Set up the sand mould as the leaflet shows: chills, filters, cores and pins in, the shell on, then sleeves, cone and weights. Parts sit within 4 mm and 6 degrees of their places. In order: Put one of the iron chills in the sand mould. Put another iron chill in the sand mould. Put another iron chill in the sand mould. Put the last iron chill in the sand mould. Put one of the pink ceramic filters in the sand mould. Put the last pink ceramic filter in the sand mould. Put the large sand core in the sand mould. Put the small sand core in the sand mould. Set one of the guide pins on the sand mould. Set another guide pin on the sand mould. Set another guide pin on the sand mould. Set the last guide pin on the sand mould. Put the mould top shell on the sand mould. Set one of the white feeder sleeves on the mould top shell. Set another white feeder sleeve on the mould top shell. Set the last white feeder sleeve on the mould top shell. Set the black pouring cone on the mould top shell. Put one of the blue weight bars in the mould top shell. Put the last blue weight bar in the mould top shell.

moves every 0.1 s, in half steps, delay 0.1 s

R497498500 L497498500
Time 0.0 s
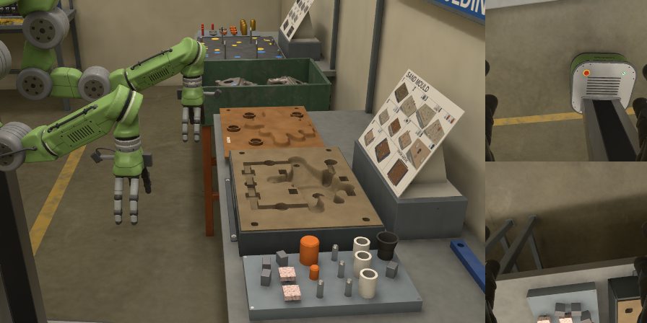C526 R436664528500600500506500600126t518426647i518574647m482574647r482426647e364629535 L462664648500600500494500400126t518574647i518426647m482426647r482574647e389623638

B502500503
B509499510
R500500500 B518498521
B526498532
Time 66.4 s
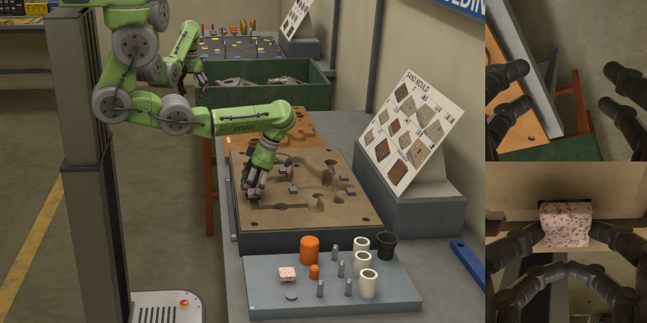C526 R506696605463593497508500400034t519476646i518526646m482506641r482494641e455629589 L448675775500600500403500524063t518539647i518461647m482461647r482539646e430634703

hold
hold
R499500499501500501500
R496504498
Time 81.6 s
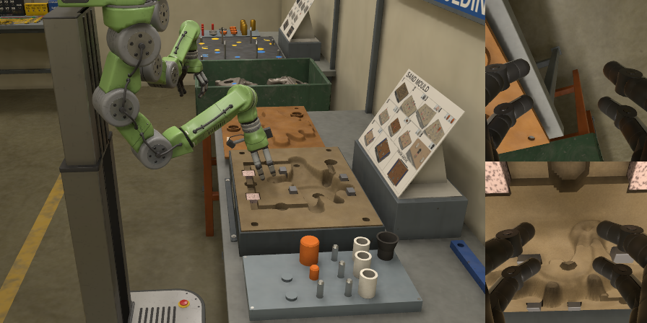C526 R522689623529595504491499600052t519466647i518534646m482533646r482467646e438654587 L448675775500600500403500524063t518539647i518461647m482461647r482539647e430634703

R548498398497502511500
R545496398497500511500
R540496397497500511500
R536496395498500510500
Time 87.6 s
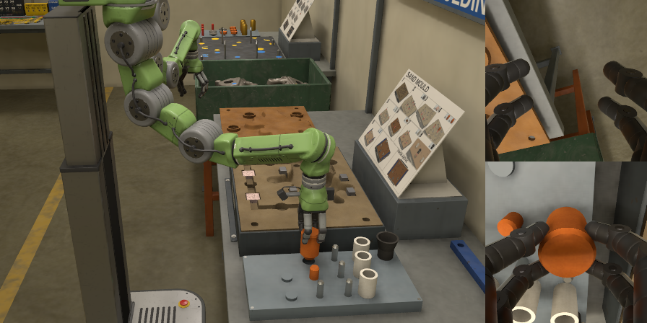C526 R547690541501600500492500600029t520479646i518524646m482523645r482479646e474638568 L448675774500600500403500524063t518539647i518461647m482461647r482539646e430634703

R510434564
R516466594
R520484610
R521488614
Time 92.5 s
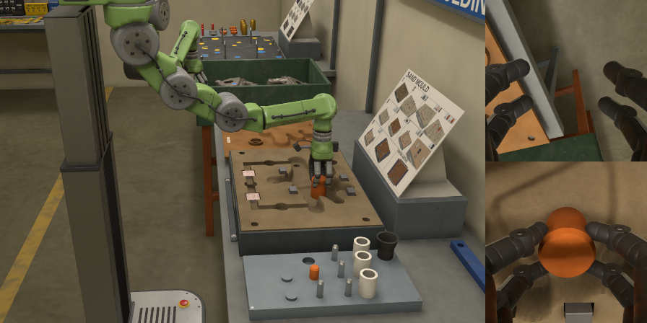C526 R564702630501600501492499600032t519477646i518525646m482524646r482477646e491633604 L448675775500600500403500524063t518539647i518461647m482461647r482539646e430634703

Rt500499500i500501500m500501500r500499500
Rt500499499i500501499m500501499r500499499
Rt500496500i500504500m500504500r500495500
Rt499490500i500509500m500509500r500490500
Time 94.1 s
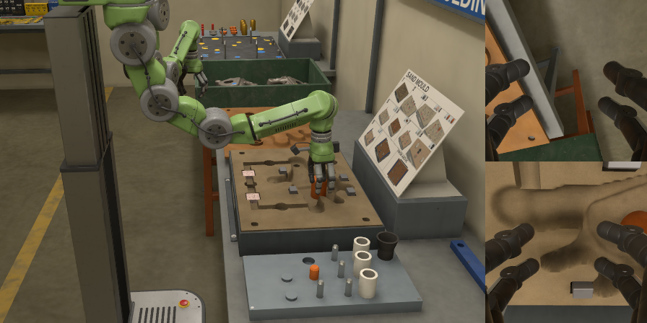C526 R560690596507600502487499599053t518466646i518534646m482534646r482466646e480641588 L448675775500600500403500524063t518539647i518461647m482461647r482539647e430634703

R486504391500494494500
R486506391500494494500
R487504392499494493500
R485506393499496493500
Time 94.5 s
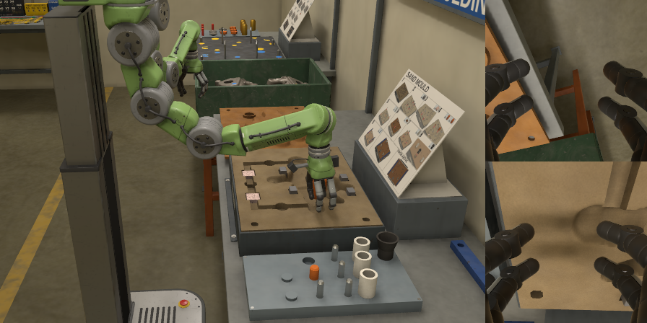C526 R558691576511599503482499598053t518466646i518534646m482534646r482466646e476643581 L448675775500600500403500524063t518539647i518461647m482461647r482539647e430634703

R486506391499496493500
R484506392500494494500
R486504391502494493500
R487504392502496493500
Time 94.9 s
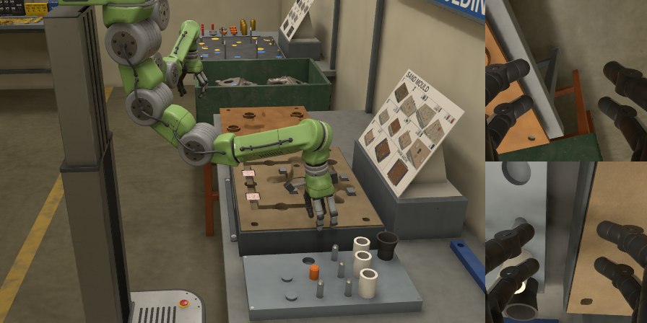C526 R555693554515599504478499598053t518466646i518534646m482534646r482466646e473644573 L448675775500600500403500524063t518539647i518461647m482461647r482539647e430634703

R487506395499496493500
R485508399499496493500
R486514412500496494500
R490518427
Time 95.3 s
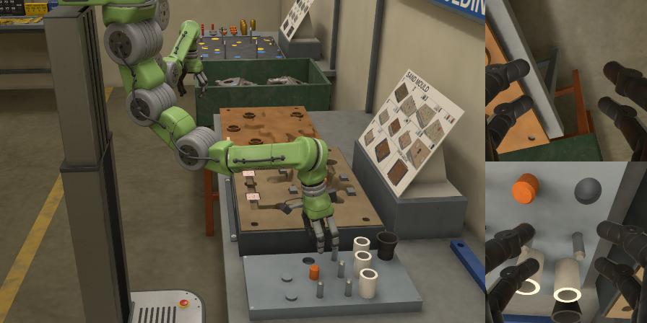C526 R553694532520598505475500597053t518466646i518534646m482534646r482466646e472644564 L448675775500600500403500524063t518539647i518461647m482461647r482539646e430634703

R493524452
R497526473
R496520490
R497506497499500499500
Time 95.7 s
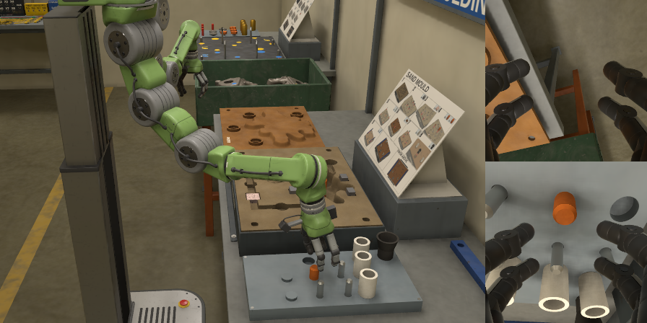C526 R552700523520598506475500597053t518466646i518534646m482534646r482466646e473643559 L448675774500600500403500524063t518539647i518461647m482461647r482539647e430634703

hold
hold
hold
hold
R499500501
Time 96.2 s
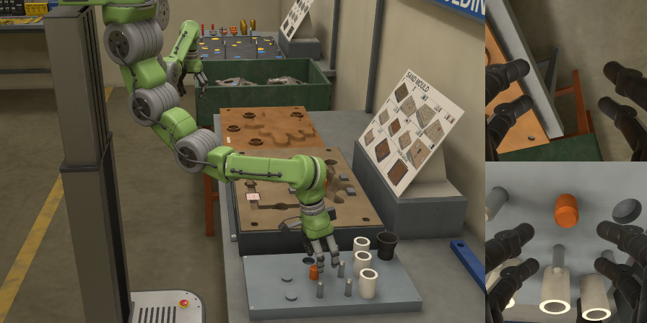C526 R552700523521598505474500597053t518466646i518534646m482534646r482466646e473643559 L448675775500600500403500524063t518539647i518461647m482461647r482539647e430634703

R498500504
hold
hold
hold
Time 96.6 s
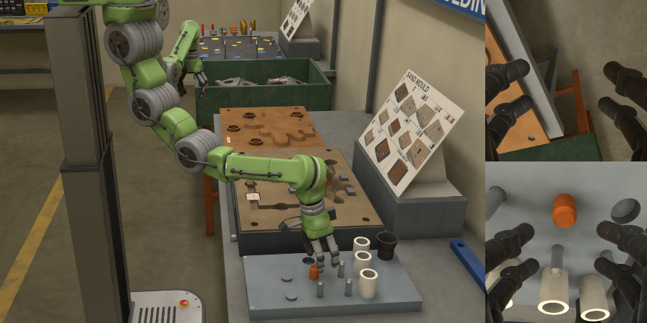C526 R552700524521598505475500597053t518466646i518534646m482534646r482466646e473643560 L448675775500600500403500524063t518539647i518461647m482461647r482539647e430634703

R497510497t500503500i500496500m500496500r500504500
R497524497t500504500i500495500r500505500
R499528499m500496500
R499524499t500504500i500495500m500496500r500505500
R497514500501500499500t500504500i500495500m500496500r500505500
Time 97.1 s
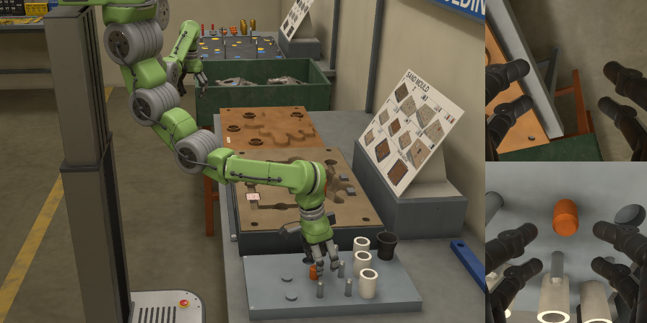C526 R552705523521598506474500597045t518469646i518530646m482531646r482470646e473644559 L448675775500600500403500524063t518539647i518461647m482461647r482539647e430634703

Rm500496500
Rt500500501i500499500m500499500r500501500
Rt500508498i500487496m500487497r500513496
Rt500502500i500498500m500498500r500502500
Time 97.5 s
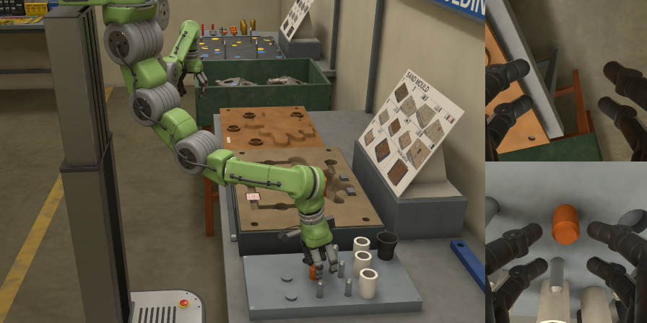C526 R552706523521598506474499597038t518472646i518526646m482527646r482474646e472644559 L448675775500600500403500524063t518539647i518461647m482461647r482539647e430634703

Rt500506501i500494501m500495501r500506501
Rt500508501i500493502m500493502r500507502
Rt500511501i500497501m500491501r500505501
Rt500505500i500495500m500495500r500505500
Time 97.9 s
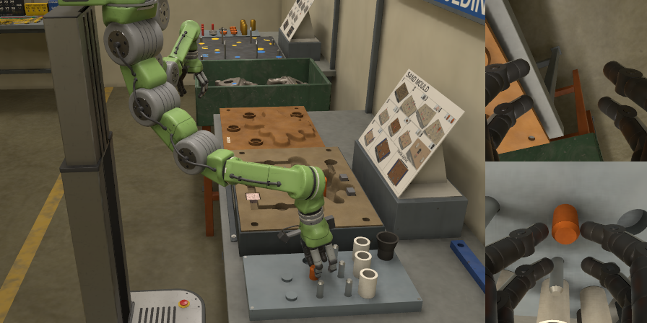C526 R552706523521598506474500597023t518480647i518519647m482520647r482481647e472644559 L448675775500600500403500524063t518539647i518461647m482461647r482539646e430634703

Rt500503499i500494498m500497499r500504499
Rt500508496i500483493m500489495r500513495
Rt500515493i500475489m500481491r500520491
Rt500518492i500473488m500480490r500520490
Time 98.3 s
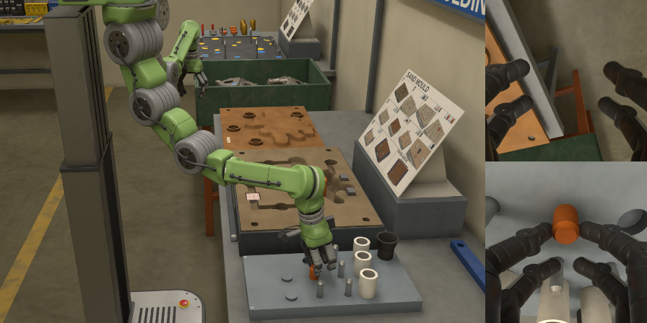C526 R552706523521598506474500597019t518482647i518517647m482512645r482489645e472644559 L448675775500600500403500524063t518539647i518461647m482461647r482539646e430634703

Rt500519492i500473488
hold
hold
R500466500
R500434503
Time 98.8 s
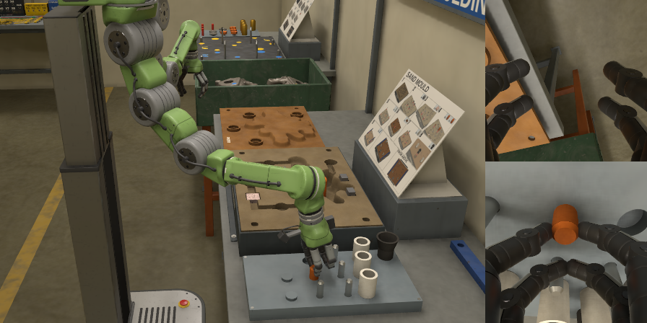C526 R552706523521598506474499597018t518483647i518516646m482506643r482495643e472644559 L448675775500600500403500524063t518539647i518461647m482461647r482539647e430634703

R499414517
R497416538
R499438569
R501468598
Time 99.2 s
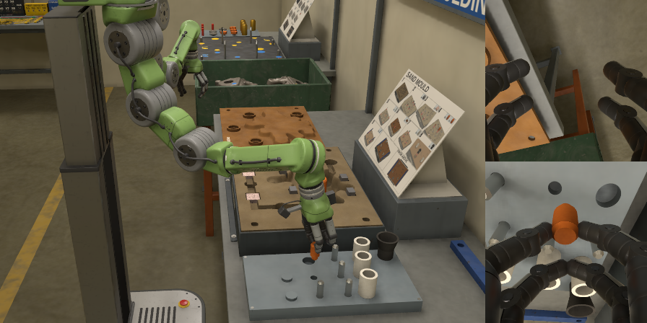C526 R552689528522597506475500597018t518483647i518516646m482506643r482495643e472642561 L448675774500600500403500524063t518539647i518461647m482461647r482539647e430634703

R499486613
R499492616
R499496613
R500496612
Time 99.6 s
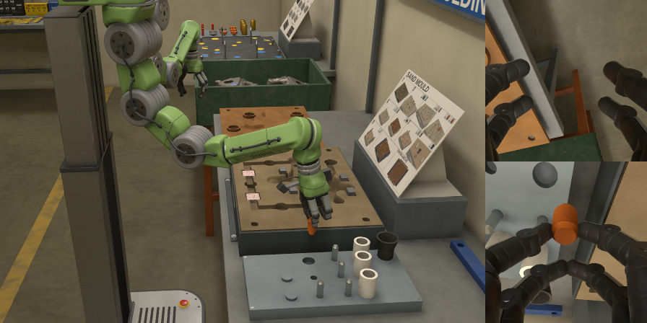C526 R552687552521598505475500597018t518483647i518516646m482506643r482495643e468645570 L448675775500600500403500524063t518539647i518461647m482461647r482539647e430634703

R499496613
R499496613
R499496613
R499496610
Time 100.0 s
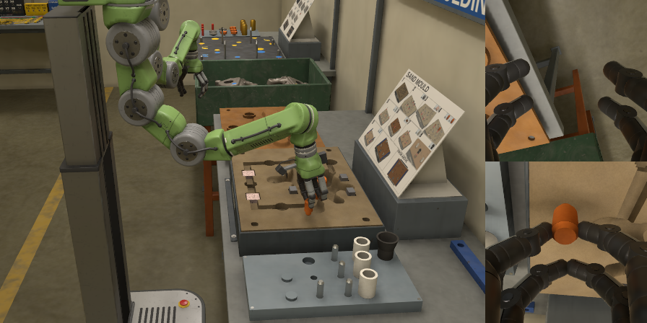C526 R553686579521598505475500597018t518483647i518516646m482506643r482495643e466647581 L448675775500600500403500524063t518539647i518461647m482461647r482539647e430634703

R499496610
R499496610
R497494612
R497494612
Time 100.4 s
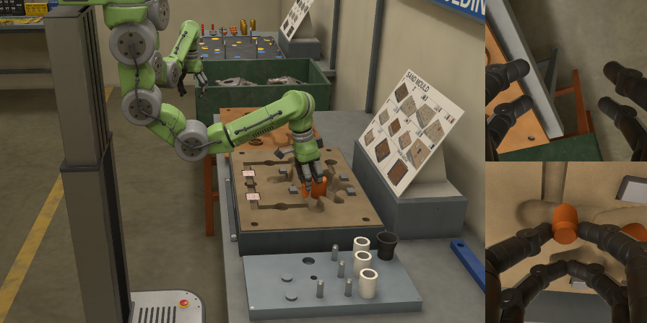C526 R553685599521598505475500597018t518483647i518516646m482506643r482495643e466648586 L448675775500600500403500524063t518539647i518461647m482461647r482539647e430634703

R499494610
R499496610
R499496610
R499494610500500500500
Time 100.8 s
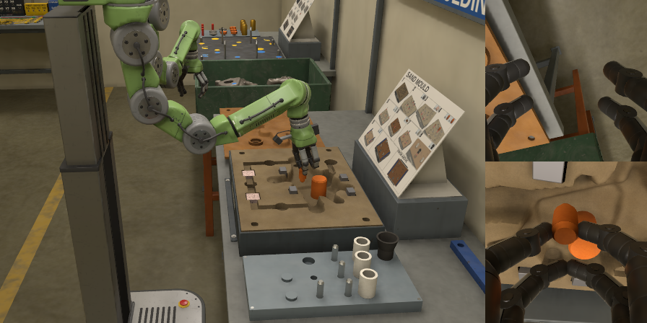C526 R553684626521598505475500597018t518483647i518516646m482506643r482495643e470645597 L448675775500600500403500524063t518539647i518461647m482461647r482539647e430634703

R499494610
R499494610
R499494610
R499494610
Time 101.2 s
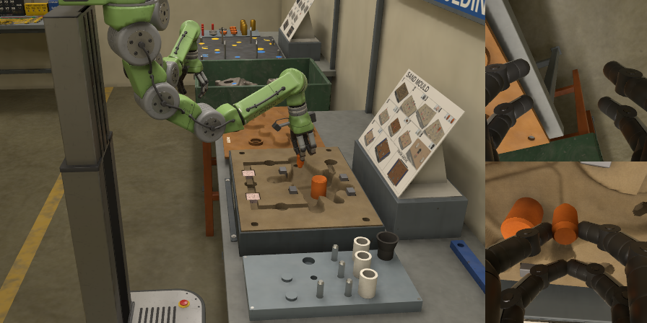C526 R553684647521598504475501597018t518483647i518516646m482506643r482495643e474642606 L448675775500600500403500524063t518539647i518461647m482461647r482539647e430634703

R499498608
R499504599
R499526569
R500546533
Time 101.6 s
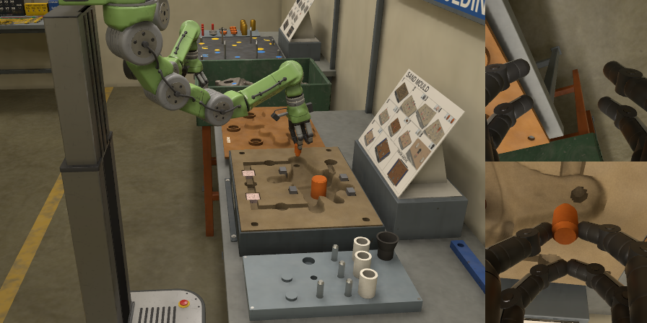C526 R553686671521598504475501597018t518483647i518516646m482506643r482495643e480633620 L448675775500600500403500524063t518539647i518461647m482461647r482539647e430634703

R498550507
R499538499
R497522494
hold
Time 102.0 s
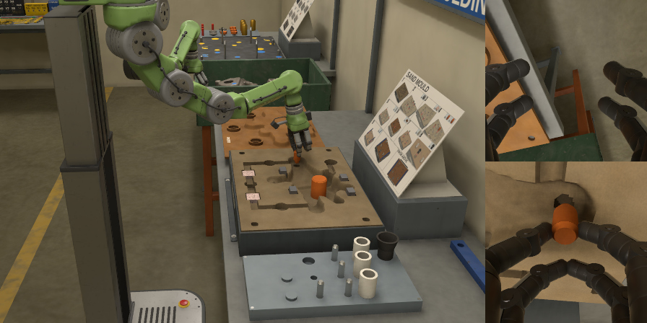C526 R553694672521598505475501597018t518483647i518516646m482506643r482495643e480634621 L448675775500600500403500524063t518539647i518461647m482461647r482539647e430634703

hold
hold
hold
hold
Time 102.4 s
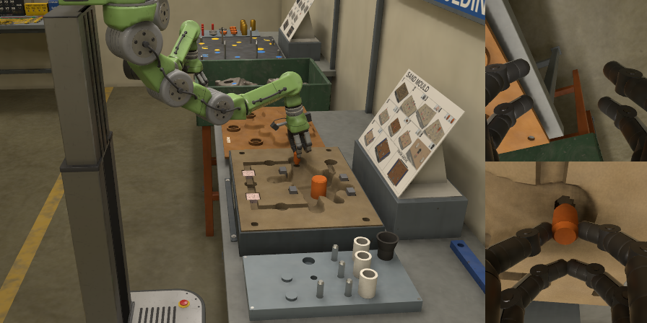C526 R553694672521598505475500597018t518483647i518516646m482506643r482495643e479635621 L448675775500600500403500524063t518539647i518461647m482461647r482539647e430634703

R500498494
hold
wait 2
R496498498
R494502500
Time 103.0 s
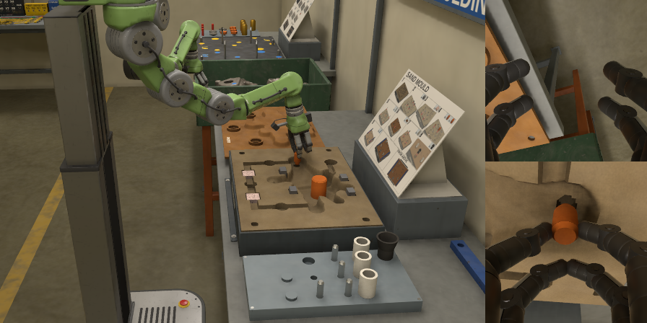C526 R554694671521598505475500597018t518483647i518516646m482506643r482495643e480635620 L448675775500600500403500524063t518539647i518461647m482461647r482539646e430634703

R494506500500500497500
R496508498
R497510497
R497510497
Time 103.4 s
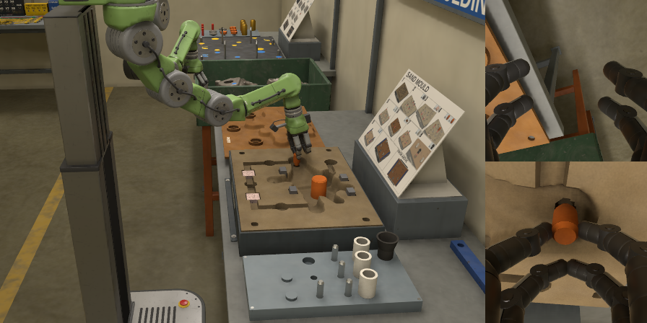C526 R553696672522597505475501597018t518483647i518516646m482506643r482495643e479636620 L448675775500600500403500524063t518539647i518461647m482461647r482539646e430634703

R499510499
R499510499
hold
hold
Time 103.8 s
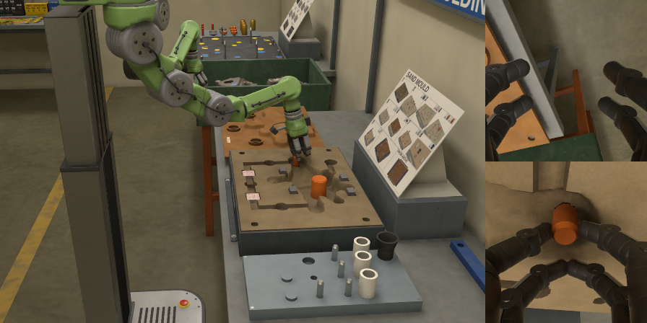C526 R553698672522597505475501597018t518483647i518516646m482506643r482495643e479636620 L448675775500600500403500524063t518539647i518461647m482461647r482539646e430634703

R497498497
hold
Rt500516494i500479492m500488495r500511495
R499500499t500506498i500492497m500495498r500504498
R499502499t500499500i500500499m500501500r500499500
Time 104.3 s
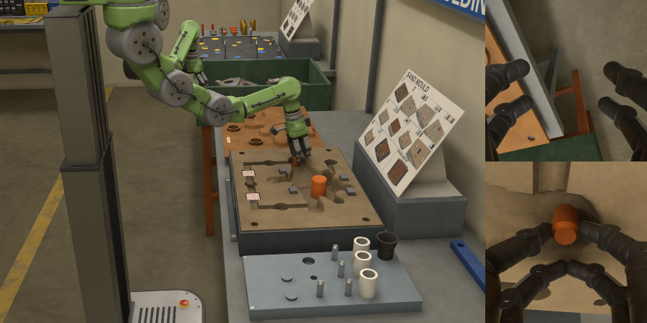C526 R553699672522597505475501597018t518483647i518517647m482506643r482495643e479636620 L448675775500600500403500524063t518539647i518461647m482461647r482539647e430634703

Rt500499500i500501500r500499500
R497500497t500498500i500501500m500502500r500499500
Rt500498500i500502500m500502500r500498500
Rt500495500i500504500m500507501r500494501
R497494497t500493500i500508500m500513502r500486502
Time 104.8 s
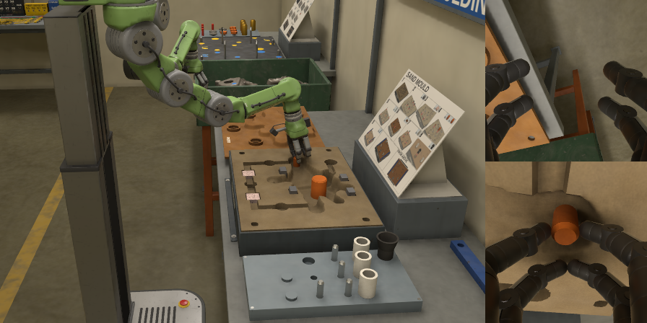C526 R553699672522597505475501597023t518480647i518519647m482509643r482493643e479636620 L448675775500600500403500524063t518539647i518461647m482461647r482539646e430634703

R499468496t500496500i500505500m500513503r500485503
R499440490m500510502r500488502
R503440456501492501500m500506501
R504462419498480504500
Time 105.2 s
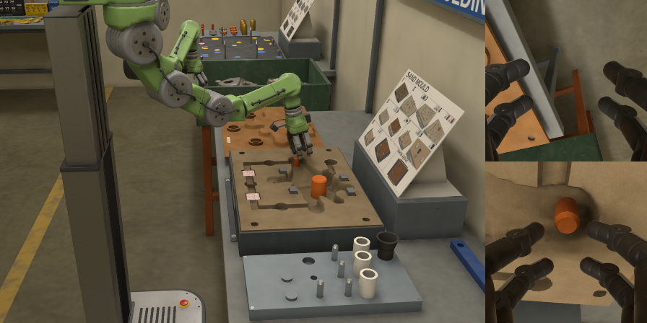C526 R553693671522597505475500597035t518474647i518525647m482522646r482478646e478636620 L448675775500600500403500524063t518539647i518461647m482461647r482539647e430634703

R506482401498472504500r500498500
R508494405498466504500
R506502410497464506500
R505502414497464506500m500501500
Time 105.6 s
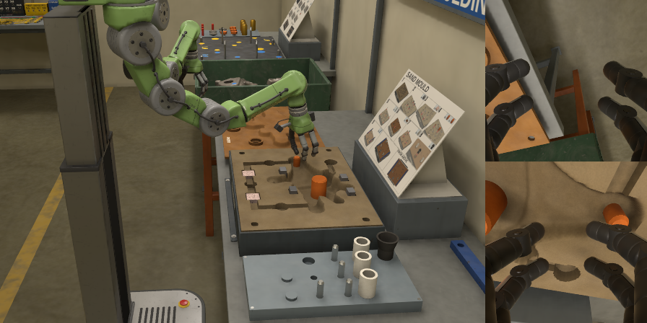C526 R554688654519598509457500590035t518474647i518525647m482525646r482475646e477640609 L448675775500600500403500524063t518539647i518461647m482461647r482539646e430634703

R506502415496464504500
R506502415496464504500
R506500415496464504500
R505502414496464504500
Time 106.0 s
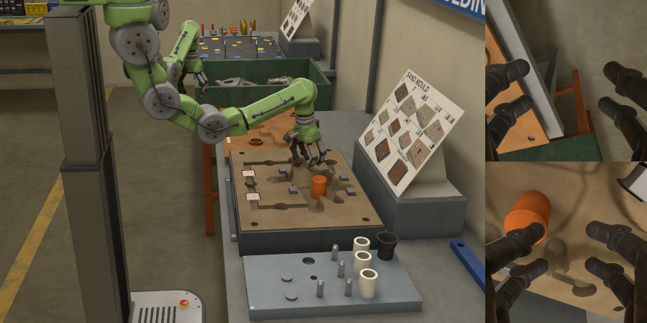C526 R556689634512599511432500574035t518474647i518525647m482526646r482475646e477641599 L448675775500600500403500524063t518539647i518461647m482461647r482539647e430634703

R505502414496462504500
R505504414496462504500
R506502415496464501500
R506502415496464501500
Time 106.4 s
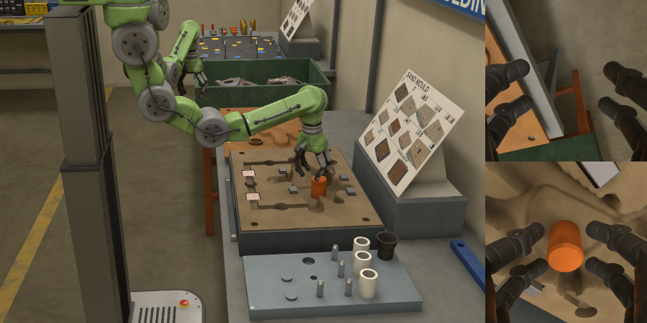C526 R557690619507599511417499556035t518474647i518525647m482526646r482475646e478641594 L448675775500600500403500524063t518539647i518461647m482461647r482539647e430634703

R503502415494464503500
R505502414494464503500
R506502415496464501500
R504502417494462500500
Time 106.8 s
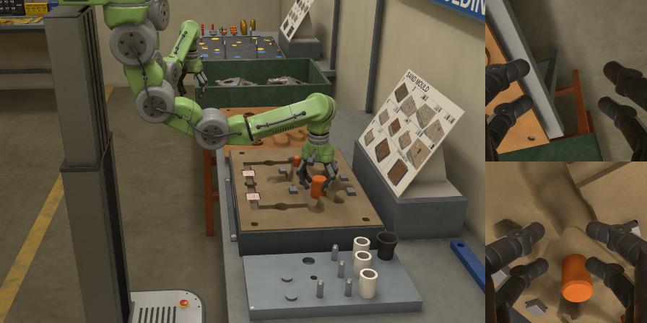C526 R558690599502600509404499529035t518474647i518525647m482526646r482475646e481639586 L448675775500600500403500524063t518539647i518461647m482461647r482539647e430634703

R506500415494462500500
R506500415494464500500
R504502417494464500500
R503502418494464500500
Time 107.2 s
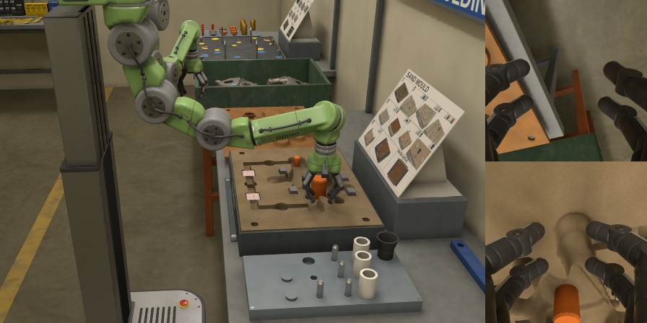C526 R559691583500600507400500506035t518474647i518525647m482526646r482475646e483637582 L448675775500600500403500524063t518539647i518461647m482461647r482539647e430634703

R504500417494464500500
R504500417493464498500
R505504414494464497500
R505506414496466498500
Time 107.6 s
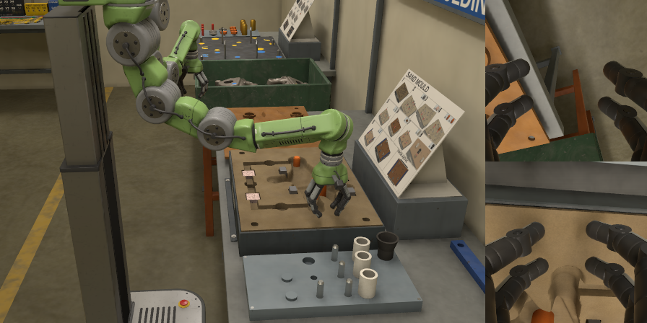C526 R560691566499600503402499479035t518474647i518525647m482526646r482475646e485634575 L448675775500600500403500524063t518539647i518461647m482461647r482539646e430634703

R503512418496472498500
R504518428496482498500
R502524452499490499500
R500528473499496499500
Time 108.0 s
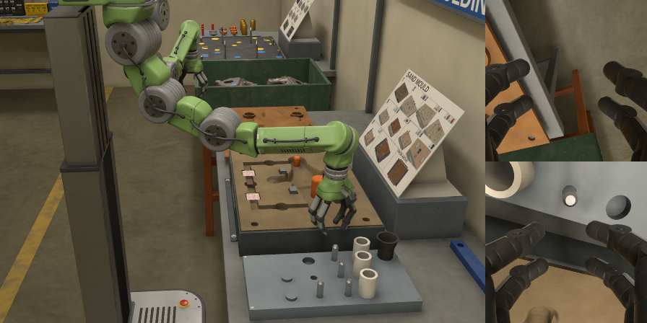C526 R562694549499600500408499460035t518474647i518525647m482526646r482475646e487632569 L448675775500600500403500524063t518539647i518461647m482461647r482539647e430634703

R497520491
hold
R497498500
hold
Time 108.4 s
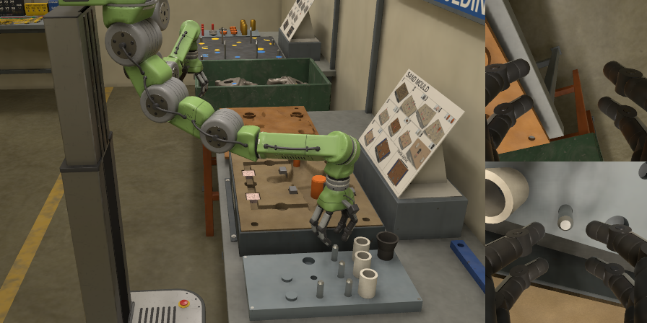C526 R562698545500600500409500458035t518474647i518525647m482526646r482475646e488632567 L448675775500600500403500524063t518539647i518461647m482461647r482539646e430634703

hold
hold
hold
R499500501
hold
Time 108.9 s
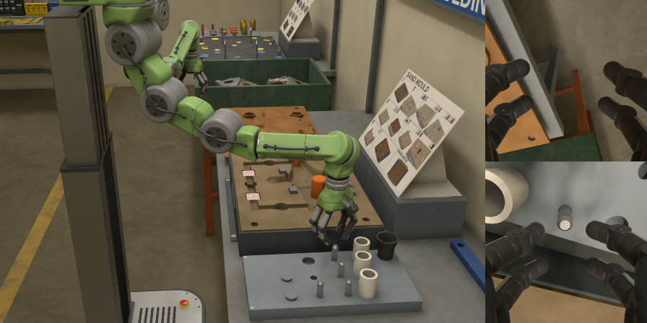C526 R562698545500600500409500458035t518474647i518525647m482526646r482475646e488632567 L448675775500600500403500524063t518539647i518461647m482461647r482539647e430634703

hold
hold
R497514500t500504499i500496499m500496500r500504500
R497530500t500506498i500493498m500495499r500506499
R497536500t500503500i500498500m500499500r500501500
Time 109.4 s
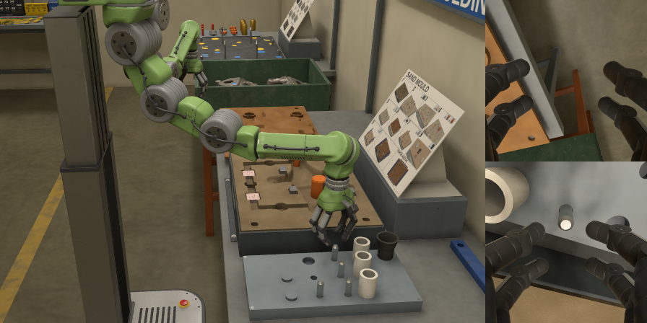C526 R562700546500600500409500458031t518477647i518523646m482524646r482476646e488633567 L448675775500600500403500524063t518539647i518461647m482461647r482539646e430634703

R499532501t500503499i500497499m500497499r500503499
R497518500501500499500t500508498i500488497m500488497r500512497
R497504500t500501500i500499500m500499500r500501500
Rt500497501i500504501m500502501r500497501
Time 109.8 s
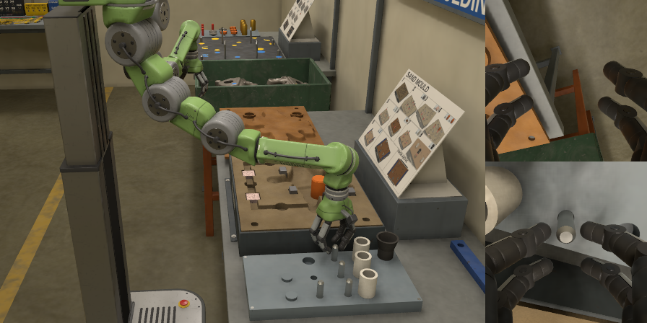C526 R562706546500600500409500458021t518482645i518518645m482519645r482481645e488633567 L448675775500600500403500524063t518539647i518461647m482461647r482539647e430634703

Ri500507502m500506502r500494502
hold
Rt500503501i500498501m500498501r500502501
Rt500509500i500491500m500492500r500508500
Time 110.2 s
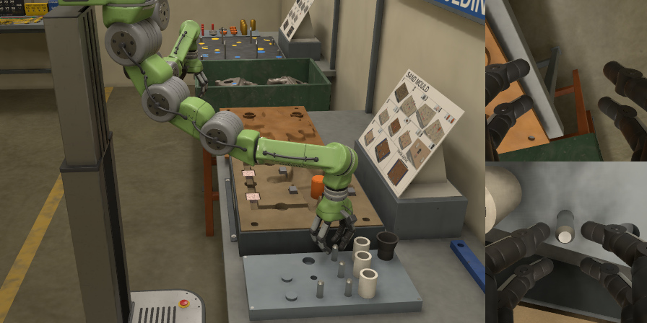C526 R562706546500600500409500458026t518479646i518521646m482521646r482479646e488634567 L448675775500600500403500524063t518539647i518461647m482461647r482539646e430634703

R499500499t500504499i500494499m500494499r500506499
Rt500516493i500476490m500476490r500524490
Rt500499500i500500501m500497500r500503500
Rt500498501i500502501m500500502r500500502
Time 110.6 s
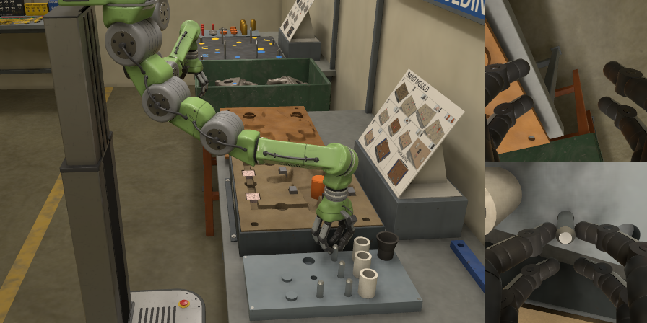C526 R562706546500600500409500458012t518486645i518514645m482511644r482489644e488634567 L448675775500600500403500524063t518539647i518461647m482461647r482539647e430634703

Rt500512495i500482492m500489495r500511495
Rt500526486i500463477m500469480r500531480
Rt500534478i500455465m500461468r500539467
Rt500532479i500457467m500464471r500536471
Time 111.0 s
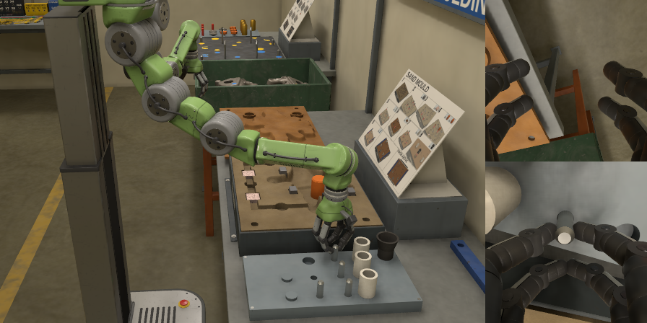C526 R562706546500600500409500458010t518486645i518512645m482505643r482495643e488634567 L448675775500600500403500524063t518539647i518461647m482461647r482539647e430634703

Rt500533479i500456467m500463471r500537471
hold
Rt500532480i500455466
hold
hold
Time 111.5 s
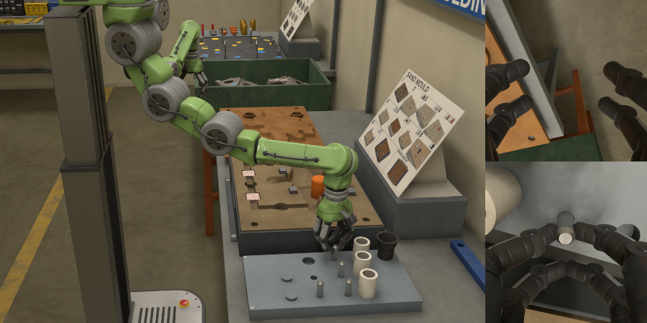C526 R562706546500600500409500458009t518488645i518512645m482505642r482496642e488634567 L448675775500600500403500524063t518539647i518461647m482461647r482539647e430634703

R499478501
R499444501
R496414504
R491398511500502500500
